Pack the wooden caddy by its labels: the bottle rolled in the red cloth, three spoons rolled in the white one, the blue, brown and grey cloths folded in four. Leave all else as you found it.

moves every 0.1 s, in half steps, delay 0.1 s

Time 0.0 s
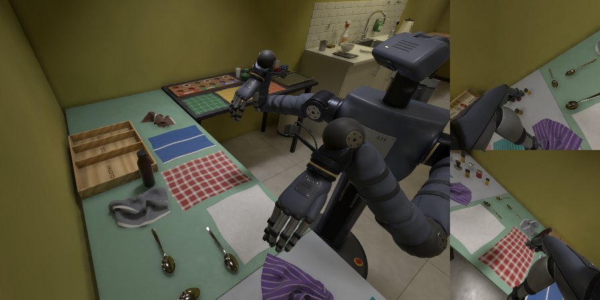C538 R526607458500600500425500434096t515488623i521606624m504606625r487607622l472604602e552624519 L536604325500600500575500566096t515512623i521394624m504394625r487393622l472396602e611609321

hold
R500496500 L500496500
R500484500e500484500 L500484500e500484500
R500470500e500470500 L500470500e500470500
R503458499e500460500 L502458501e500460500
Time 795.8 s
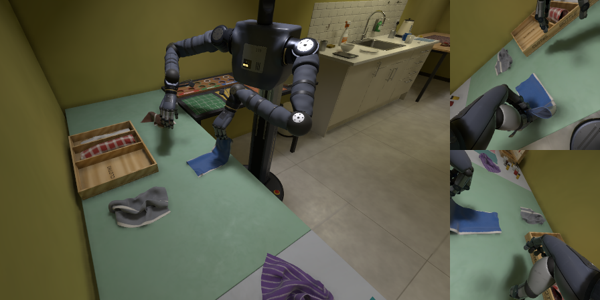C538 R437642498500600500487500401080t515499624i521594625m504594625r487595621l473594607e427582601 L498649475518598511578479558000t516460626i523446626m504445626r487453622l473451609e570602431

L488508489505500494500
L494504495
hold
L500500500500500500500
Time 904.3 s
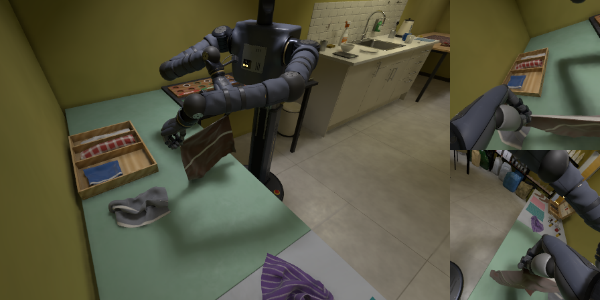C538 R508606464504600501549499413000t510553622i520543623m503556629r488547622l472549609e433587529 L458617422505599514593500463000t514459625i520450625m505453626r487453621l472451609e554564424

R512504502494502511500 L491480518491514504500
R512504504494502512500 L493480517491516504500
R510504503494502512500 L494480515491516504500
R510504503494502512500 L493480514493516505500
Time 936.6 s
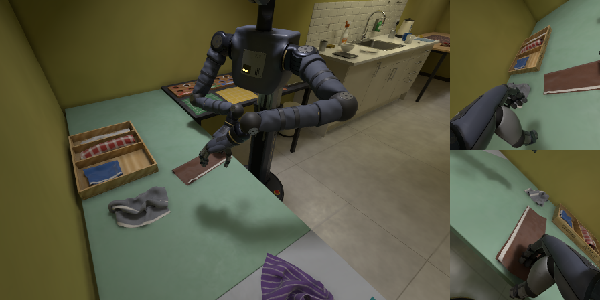C538 R501676482498600498425497434042t515498625i521555625m504556625r488557622l472574609e464638556 L494634411493600495598506479060t515491624i521416625m504415625r488415622l473413609e599579418

R514504507496506507500
R512506506494504512500
R512506506489504517500
R510506507488502519500
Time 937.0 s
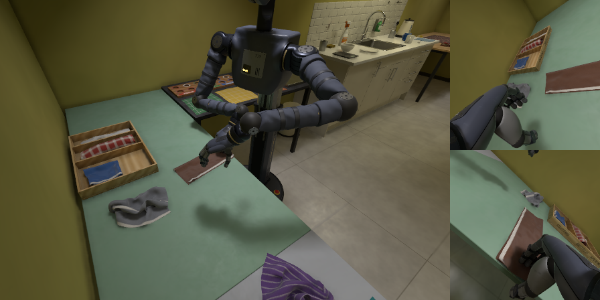C538 R504676483489599493423487437043t515498625i521556626m504556625r488557622l472574609e467639555 L494634411493600495598506479060t515491624i521416625m504415625r488415622l473413609e599579418

R510506507488502519500
R511506506488502519500
R511504506488502519500
R509506505488502519500
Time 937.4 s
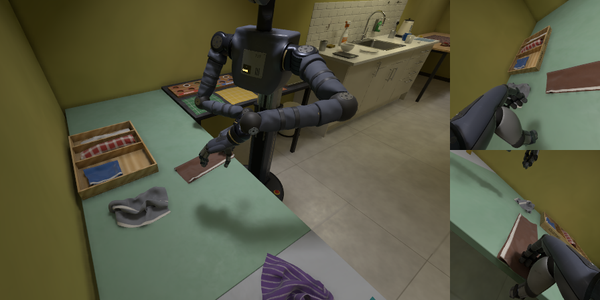C538 R505677484475595484426470440043t515498625i521556626m504556625r488557622l472574609e471641555 L494634410493600495598506479060t515491624i521416625m504415625r488415622l473413609e599579418

R509506505488502519500
R509504505488500519500
R509504505487500520500
R508504506487502520500
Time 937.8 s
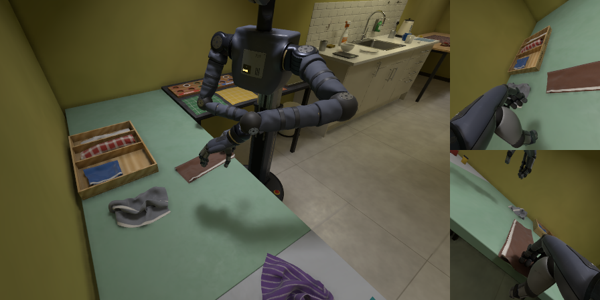C538 R506677484459587474432452446043t515498625i521556626m504556625r488557622l472574609e475642554 L494634410493600495598506479060t515491624i521416625m504415625r488415622l473413609e599579418

R511504506486500518500
R509506505486500518500
R509506505488502519500
R509504505488502519500
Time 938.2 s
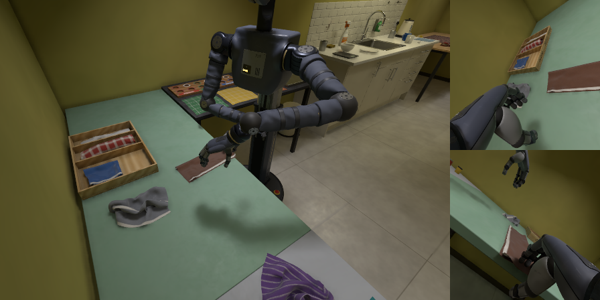C538 R508678485447578466439437452043t515498625i521557626m504556625r488557622l472574609e479643553 L494634411493600495598506479060t515491624i521416625m504415625r488415622l473413609e599579418

R507504504489500517500
R507504504490500515500
R504506505491500513500
R504506505493500510500
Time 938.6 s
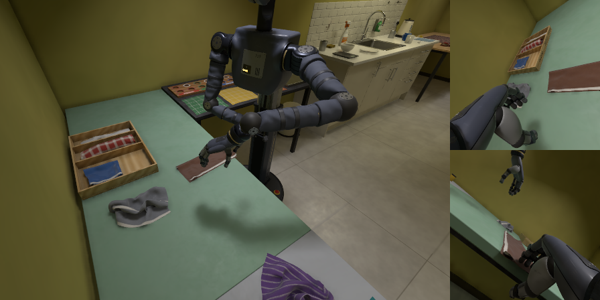C538 R509678486439569461446428457043t515498625i521557626m504556625r488557622l472574609e483644553 L494634410493600495598506479060t515491624i521416625m504415625r488415622l473413609e599579418

hold
R500502500499500502500
hold
hold
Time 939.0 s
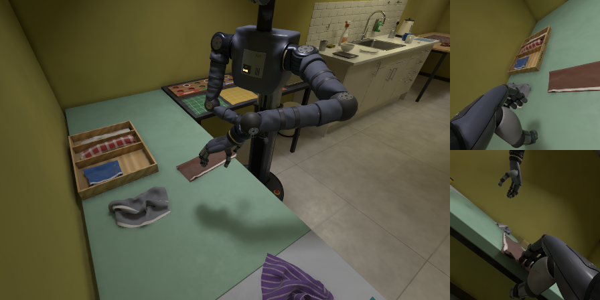C538 R509678486437567460448426458044t515498625i521558626m504556625r488557622l472574609e484644554 L494634410493600495598506479060t515491624i521416625m504415625r488415622l473413609e599579418

Rt501510500e505502512
Rt503523500
Rt503525500
Rt503519500
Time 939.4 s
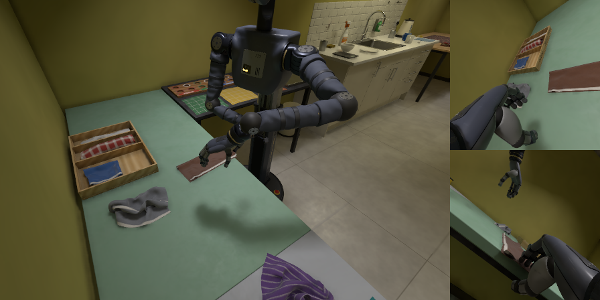C538 R509678486437567460448426458025t517517625i521558626m504556625r488557622l472574609e485645555 L495634411493600495598506479060t515491624i521416625m504415625r488415622l473413609e599579418

hold
hold
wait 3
R502502501
R503502504e507504513
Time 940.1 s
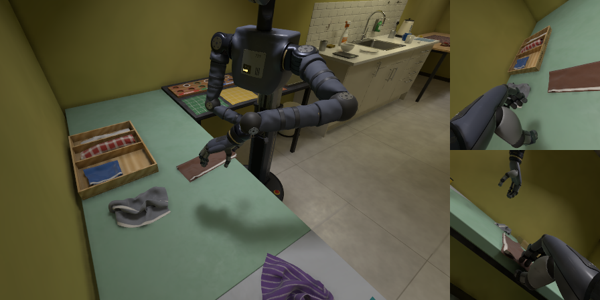C538 R509678486437567460448426458015t519527625i521558626m504556625r488557622l472574609e485645555 L494634411493600495598506479060t515491624i521416625m504415625r488415622l473413609e599579418

R503502504e511506517
R503504504e511504517
R505504503e512504515
Re510504512
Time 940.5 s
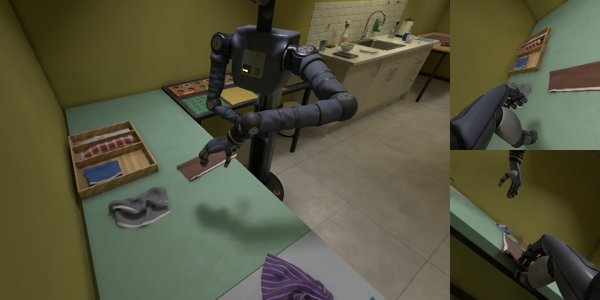C538 R510679486437567460448426458016t519527625i521559626m504557626r488557622l472574609e488646559 L494634411493600495598506479060t515491624i521416625m504415625r488415622l473413609e599579418

R502502501
hold
hold
Rt500509500
Rt501513499
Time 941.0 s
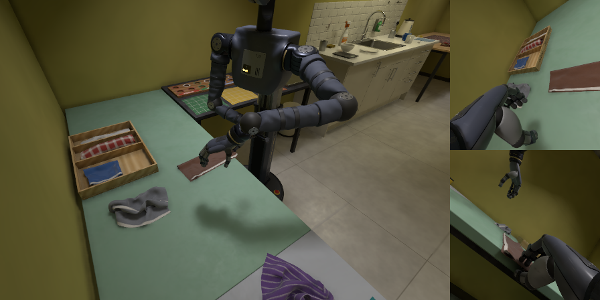C538 R510678487437567459448426458016t519527625i521559626m504557626r488557622l472574609e488646560 L494634410493600495598506479060t515491624i521416625m504415625r488415622l473413609e599579418

Rt501513499
Rt501509499
hold
Rt500503499
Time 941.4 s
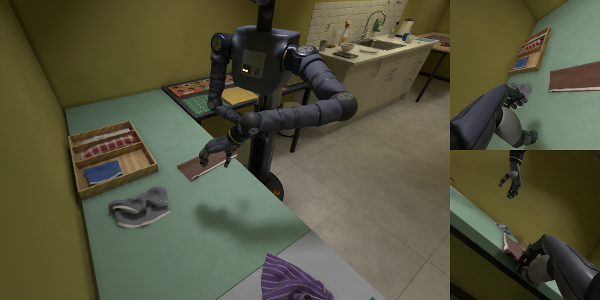C538 R510679487437567459448426458003t520540625i521559627m504557626r488557622l472574609e488646560 L494634410493600495598506479060t515491624i521416625m504415625r488415622l473413609e599579418

hold
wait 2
R500500500t495502500m500495500r500495500l500496500e505500507
R502498501t495503500m500494500r500494500e507502513
R501498503t496504500m500493499r500494499l500495500e508502515
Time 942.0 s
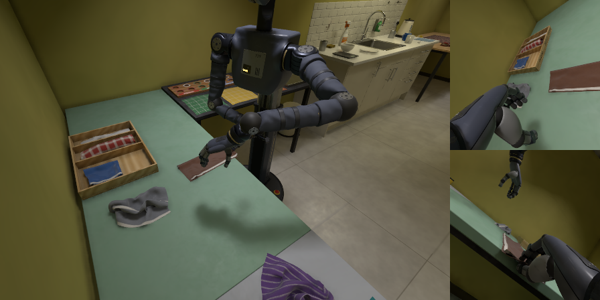C538 R511678487437567460448426458002t516540625i521558626m504556627r488552622l472570609e489646561 L494634410493600495598506479060t515491624i521416625m504415625r488415622l473413609e599579418

R501498503t498506500m500492499r500494499l500495500e508502515
R502496501m500497498l500495500e509502514
R500496500i500496499m501496498l500493500e507502513
Rt501513496i499490498m501492497l500486500
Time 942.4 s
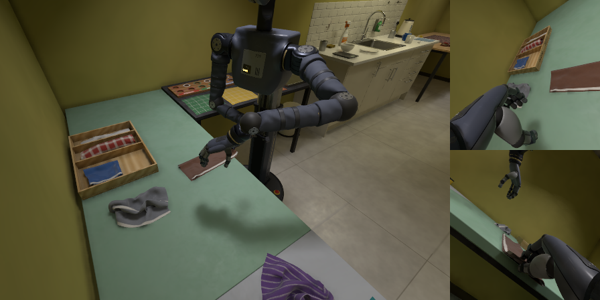C538 R511677487438567460448426458000t515541626i521558626m504554627r488547621l472563610e491646564 L494634410493600495598506479060t515491624i521416625m504415625r488415622l473413609e599579418

Rt502520493i499486496m501490497l500484500
Rt502525489i499484494m501489495
Rt502527489i499484494m501489495
hold
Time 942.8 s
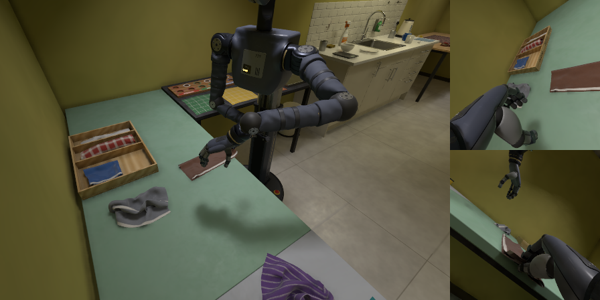C538 R511677487437567460448426458000t515541626i522556627m504552627r488547621l472549610e491646564 L494634411493600495598506479060t515491624i521416625m504415625r488415622l473413609e599579418

Rt502527490
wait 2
R498494499502498496500
R498486499503498495500e497500519
R495476497502496492500e499500529
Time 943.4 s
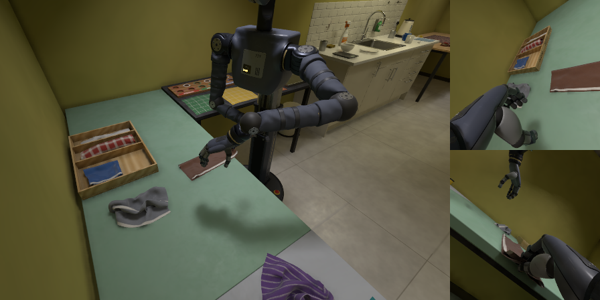C538 R511676487439568460447427457000t515541626i522556627m504552627r488547621l472549610e490646566 L494634410493600495598506479060t515491624i521416625m504415625r488415622l473413609e599579418

R494468499501494489500e496500534
R492464498501492489500e497500537
R493464496502494492500e502500535
R491466495503496490500e506498528
